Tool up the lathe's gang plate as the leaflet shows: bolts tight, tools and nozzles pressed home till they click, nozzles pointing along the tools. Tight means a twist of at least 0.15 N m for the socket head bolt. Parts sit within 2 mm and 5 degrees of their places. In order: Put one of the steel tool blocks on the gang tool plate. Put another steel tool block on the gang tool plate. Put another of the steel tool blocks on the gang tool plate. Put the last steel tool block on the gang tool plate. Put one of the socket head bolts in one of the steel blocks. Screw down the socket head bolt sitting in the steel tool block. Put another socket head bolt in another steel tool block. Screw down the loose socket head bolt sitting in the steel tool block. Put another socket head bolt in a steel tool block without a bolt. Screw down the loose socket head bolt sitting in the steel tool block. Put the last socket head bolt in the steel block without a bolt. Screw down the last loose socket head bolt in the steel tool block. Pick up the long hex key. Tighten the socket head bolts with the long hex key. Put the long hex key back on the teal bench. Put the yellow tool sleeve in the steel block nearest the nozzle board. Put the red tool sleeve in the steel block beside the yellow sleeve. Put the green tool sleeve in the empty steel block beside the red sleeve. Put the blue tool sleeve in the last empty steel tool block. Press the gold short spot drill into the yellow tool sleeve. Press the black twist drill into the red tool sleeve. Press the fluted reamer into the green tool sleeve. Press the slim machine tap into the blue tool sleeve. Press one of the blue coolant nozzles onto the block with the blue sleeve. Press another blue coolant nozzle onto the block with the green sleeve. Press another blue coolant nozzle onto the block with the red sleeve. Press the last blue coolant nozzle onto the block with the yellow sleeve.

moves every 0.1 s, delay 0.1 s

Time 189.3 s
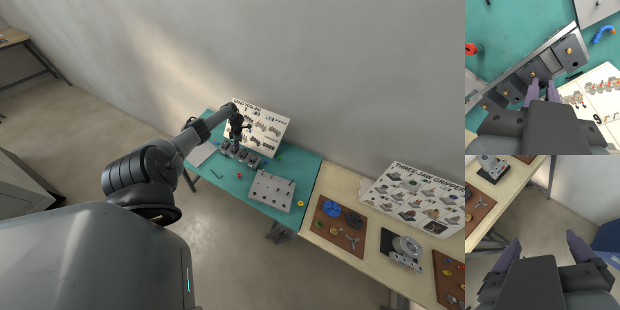C556 R609676182562579504520489403094e492653149 L505708410500600500468500595018e462616354 E576556

L500500500500449500500e497511493
L500500500501450500500
L500501499500450500500
L501500500500450500500
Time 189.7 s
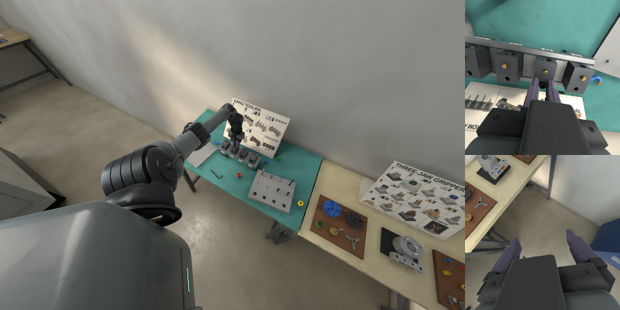C556 R608676182562579504520489403094e492653149 L505708410500600500410500544018e462620352 E576556

L500500501500450500500
L500500500500450500500e500511490
L500500500500449500500
L500501500500450500500
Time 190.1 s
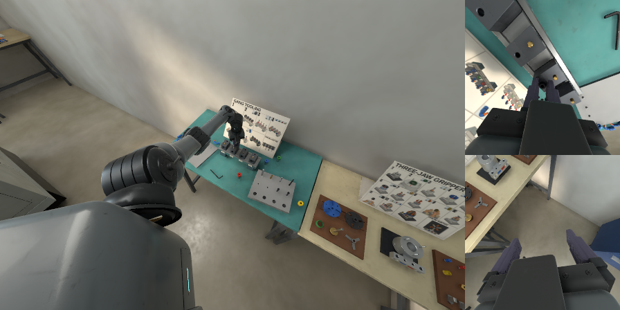C556 R609676182562579504520489403094e492653149 L505708410500600500405500469018e462623349 E576556

L500500500500450500500
L500500500500450500500e503515486
L500500500500450501500
L500500499500450501500
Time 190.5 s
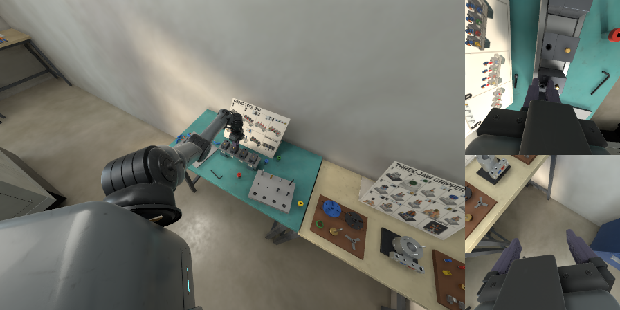C556 R609677182562579504520489403094e492653149 L505708410501600500454500411018e463629343 E576556

L501500501501449500500
L500501500500450500500
L500500499500450500500
L500499500501450500500
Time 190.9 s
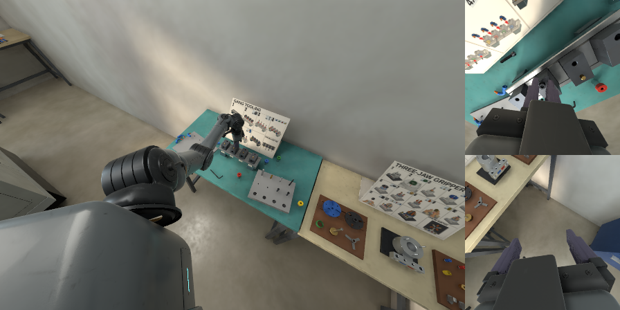C556 R608676182562579504520489403094e492653149 L505708410500600500530500405018e465635337 E576556

L500500500500450500500
L500501500500450500500
L500500501500451500500
L500500500500454501500
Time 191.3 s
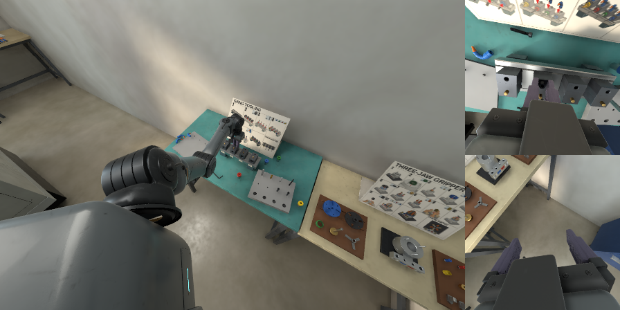C556 R609676182562579504520489403094e492653149 L505708410500600500589500454018e468639331 E576556

L500500500501471501500
hold
hold
hold
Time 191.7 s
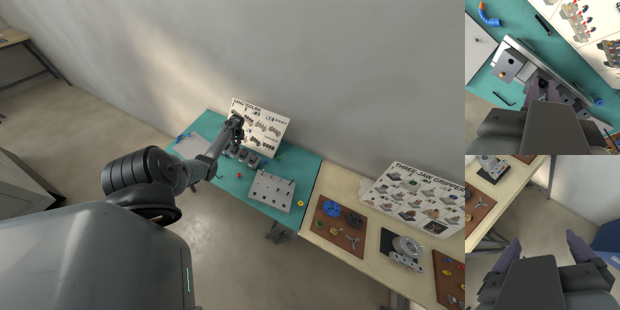C556 R609676182562579504520489403094e492653149 L504708410500600500600500497018e470640328 E576556

L501499500500500500482
hold
L500500500
hold
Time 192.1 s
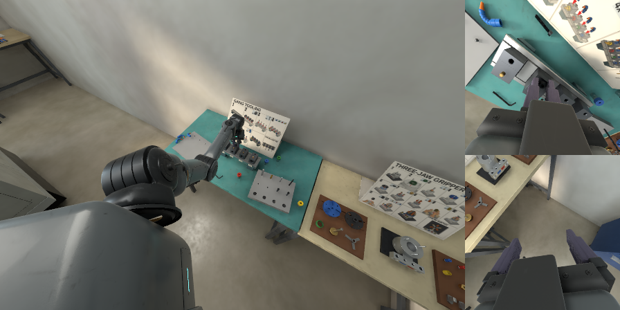C556 R609676182562579504520489403094e492653149 L505708410500600500600500497018e470640328 E576556

hold
hold
L500500500500504500500
L500500500500523500500
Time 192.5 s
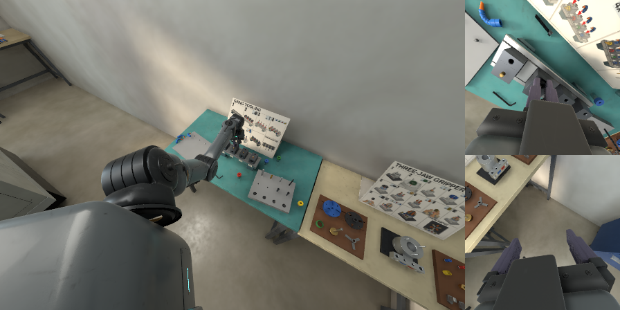C556 R609676182562579504520489403094e492653149 L505708410500600500600500496012e470640328 E576556

L500500500500542500500
L500500500500550500500
L500500501500552500500
L500500500500552500500
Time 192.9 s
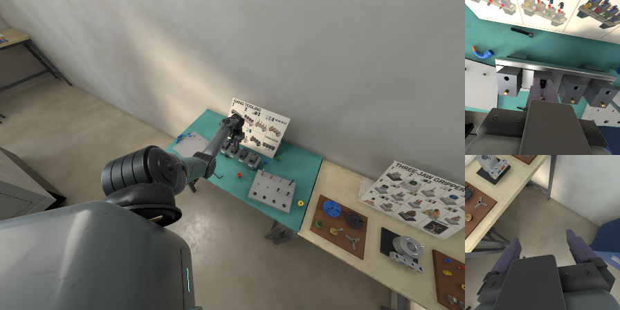C556 R608676182562579504520489403094e492653149 L505708410500600500578500438012e468639331 E576556

L500500500500552500500
L501500500500552501500
L501500500500552501500
L501500500500552500500
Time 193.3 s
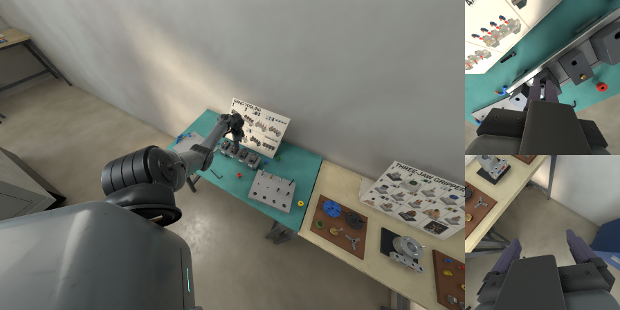C556 R608676182562579504520489403094e492653149 L505708410500600500510500401012e465635337 E576556

L501500500500552500500
L501500500500552500500
L501500499500551500500
L501500499500551500500
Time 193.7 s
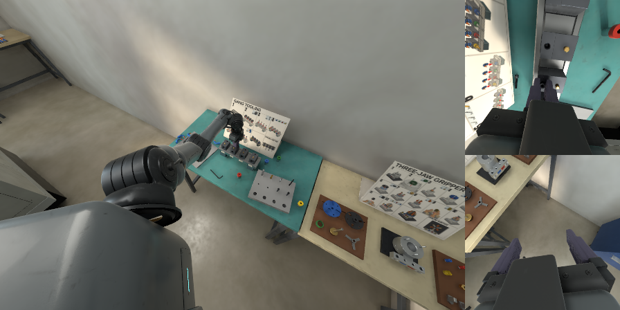C556 R608676182562579504520489403094e492653149 L505708410500600500435500424012e463628345 E576556

L501500499500552500500
L501500499499552500500e500490508
L500500499499551500500
L500500499500551500500
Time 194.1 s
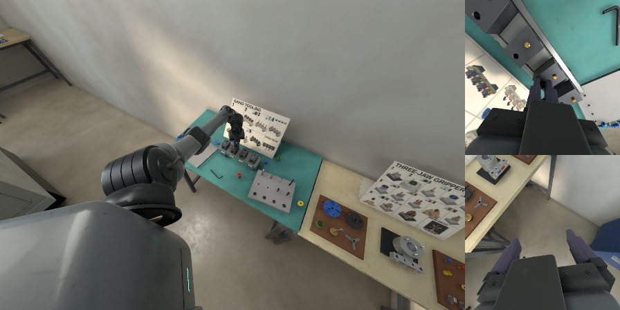C556 R608676182562579504520489403094e492653149 L505708410500600500400500493012e462623349 E576556

L500500499500552500500
L500500499500552500500
L500500499500551500500
L500500499500552500500
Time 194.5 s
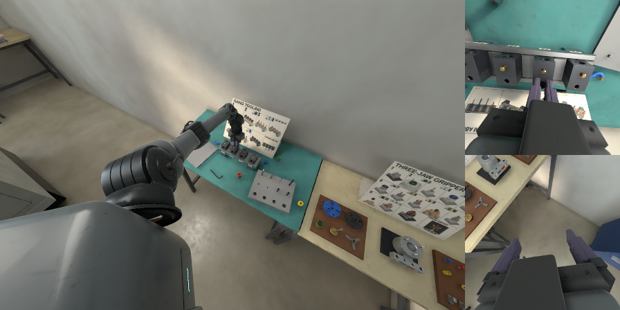C556 R609676182562579504520489403094e492653149 L505708410500600500425500567012e462618353 E576556

L500500499500552501500e502494503
L500500499500551501500
L500500499500548500500
L500500499499530500500
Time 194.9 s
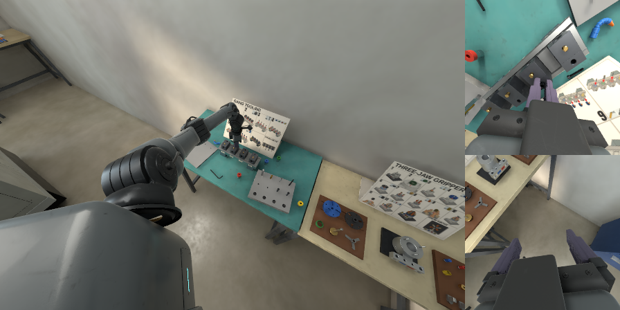C556 R609677182562579504520489403094e492653149 L505709410500600500495500600012e462615355 E576556

L500500499499510500500
L500500499500502500500
hold
hold
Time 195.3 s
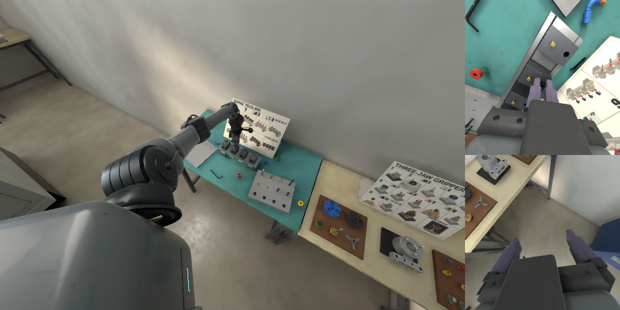C556 R609677182562579504520489403094e492653148 L504709410500600500513500599011e462614355 E576556

L501500499500500500514
L501500499500500500509
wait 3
L500499500
L500497501500499500523
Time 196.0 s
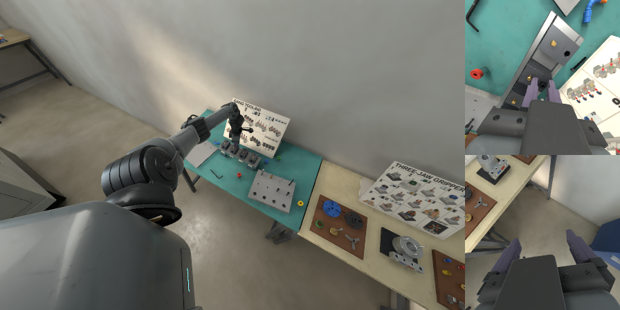C556 R609677182562579504520489403094e492653149 L505709410500600500513500599020e462614355 E576556

L501487500
L504477497500497500500
L514482492501491499500
L525492485502485498500e500511494
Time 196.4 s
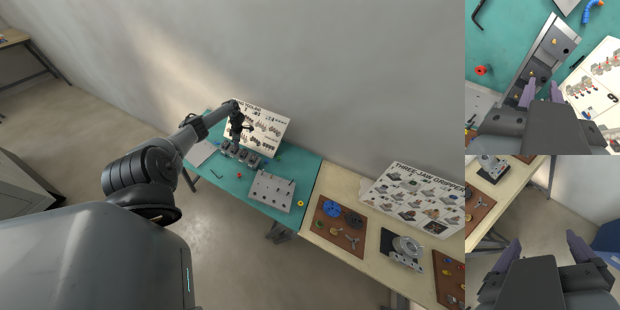C556 R609677182562579504520489403094e492653149 L506703410500600500511500599036e460613356 E576556

L529499480502482498500e504515491
L529500481502481498500e508514490
L528500483502481498500e510513490
L527500482501482498500
